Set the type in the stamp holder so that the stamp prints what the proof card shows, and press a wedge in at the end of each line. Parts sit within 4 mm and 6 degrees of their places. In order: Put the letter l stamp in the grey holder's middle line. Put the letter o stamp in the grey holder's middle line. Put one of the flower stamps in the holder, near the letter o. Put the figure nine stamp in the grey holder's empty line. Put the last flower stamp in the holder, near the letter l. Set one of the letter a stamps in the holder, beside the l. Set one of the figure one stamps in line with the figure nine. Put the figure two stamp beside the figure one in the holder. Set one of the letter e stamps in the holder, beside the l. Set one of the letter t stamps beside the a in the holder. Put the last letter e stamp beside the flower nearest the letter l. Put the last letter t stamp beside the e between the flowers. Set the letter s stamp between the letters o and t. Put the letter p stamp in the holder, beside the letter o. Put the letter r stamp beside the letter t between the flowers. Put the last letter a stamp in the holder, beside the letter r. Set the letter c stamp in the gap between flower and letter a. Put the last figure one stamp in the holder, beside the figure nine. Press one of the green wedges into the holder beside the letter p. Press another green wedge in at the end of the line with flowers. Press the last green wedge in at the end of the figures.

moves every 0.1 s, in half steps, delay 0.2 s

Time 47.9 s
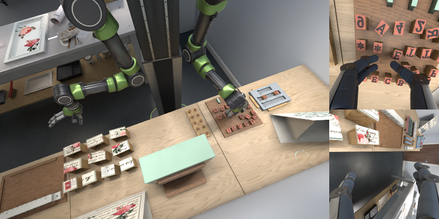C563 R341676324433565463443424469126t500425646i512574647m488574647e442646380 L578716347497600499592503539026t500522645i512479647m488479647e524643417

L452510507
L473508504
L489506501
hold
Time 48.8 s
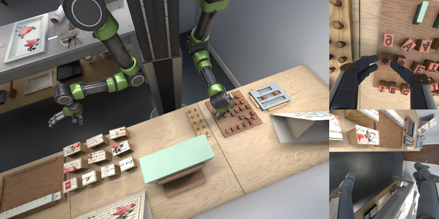C563 R341676324433565463443424469126t500425646i512574647m488574647e442646380 L565718348496600499592504540026t500522645i512479647m488479647e528641423

L503500500
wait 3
L503508500
L504516498
L504524498
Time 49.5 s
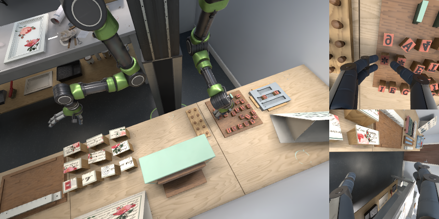C563 R341676324433565463443424469126t500425646i512574647m488574647e442646380 L566718348496600499592504540026t500522645i512479647m488479647e528641422

L504526498
L503524500
L502520501
hold
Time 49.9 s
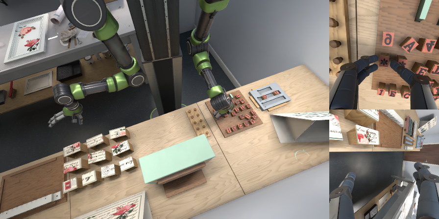C563 R341676324433565463443424469126t500425646i512574647m488574647e442646380 L566722347496600499592504540026t500522645i512479647m488479647e528642421

hold
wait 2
Lt500496500i500505500m500505500
hold
Lt500496500i500505500m500505500
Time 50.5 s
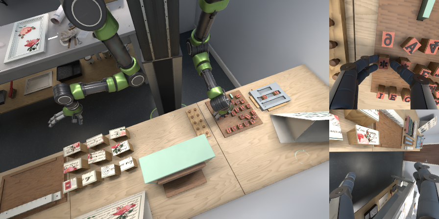C563 R341676324433565463443424469126t500425646i512574647m488574647e442646380 L566723347496600499592504540025t500522645i512479647m488479647e528642421

Lt500501500i500506500m500505500
Lt500498499i500502499m500502499
Lt500494498i500504498m500504498
Lt500490497i500505498m500505498
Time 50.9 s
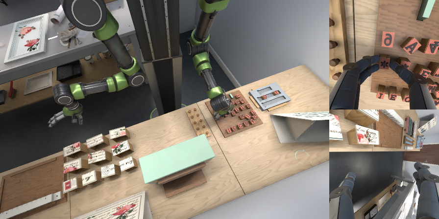C563 R341676324433565463443424469126t500425646i512574647m488574647e442646380 L566723347496600499592504540019t500520646i512484647m488484647e528642421

Li500505498m500505498
Li500506498m500506498
hold
L500498500
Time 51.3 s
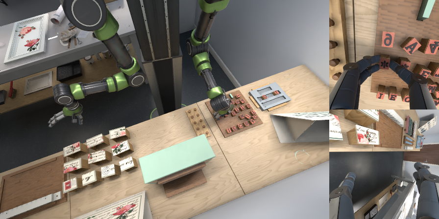C563 R341676324433565463443424469126t500425646i512574647m488574647e442646380 L566723348496600499592504540017t500518645i512484647m488484647e528642421

L500490500
L500480500
L499466502
L500456500
L504454501
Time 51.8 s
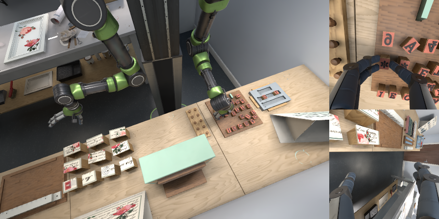C563 R341676324433565463443424469126t500425646i512574647m488574647e442646380 L566721347496600499592504540017t500518645i512484647m488484647e528642421

L514458499
L534472494500502500500
L559486489
L588496495
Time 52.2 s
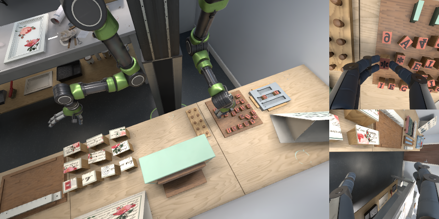C563 R341676324433565463443424469126t500425646i512574647m488574647e442646380 L568714347496600498592504540017t500518645i512484647m488484647e526641421

L611500505500502500500
L629500520
L638500532500504500500
L643498542
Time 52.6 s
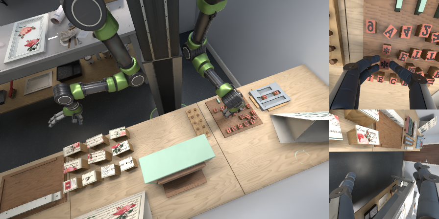C563 R341676324433565463443424469126t500425646i512574647m488574647e442646380 L583714347495600498592505539017t500518645i512484647m488484647e522644412

L642498546500504497500
L640496548
L638496551500504497500
L635498551
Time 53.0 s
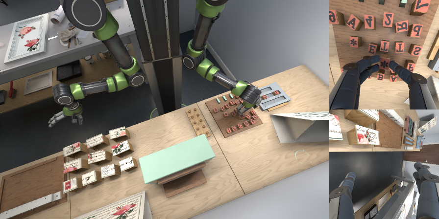C563 R341676324433565463443424469126t500425646i512574647m488574647e442646380 L605714353495600498593505537017t500518645i512484647m488484647e523646400

L632498551
L631498553501502498500
L626498552501504498500
L613504546
